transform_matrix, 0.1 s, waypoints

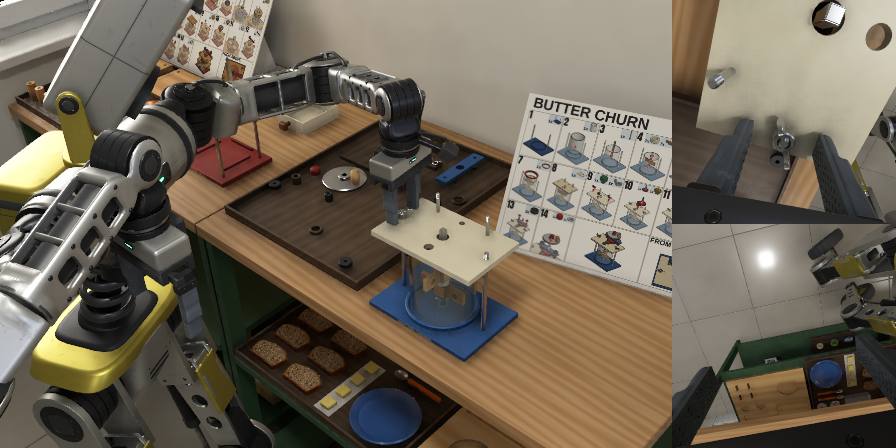R 250 -198 332, 0 0 -100, -91 41 0, 110. L 408 281 182, 0 0 -100, -34 -94 0, 49. Base. Camera 756 -806 970, -33 75 -58, 93 35 -7
right matrix: -0.408 -0.913 -0.001 0.250 -0.913 0.408 -0.003 -0.198 0.003 0.000 -1.000 0.332; gripper: 0.110
left matrix: 0.941 -0.338 0.003 0.408 -0.338 -0.941 0.002 0.281 0.002 -0.003 -1.000 0.182; gripper: 0.049
base: 0.000 0.000 0.000

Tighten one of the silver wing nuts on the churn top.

right matrix: -0.408 -0.913 -0.002 0.249 -0.913 0.408 -0.003 -0.198 0.003 0.000 -1.000 0.331
left matrix: 0.980 0.200 0.002 0.408 0.200 -0.980 0.003 0.281 0.003 -0.003 -1.000 0.181
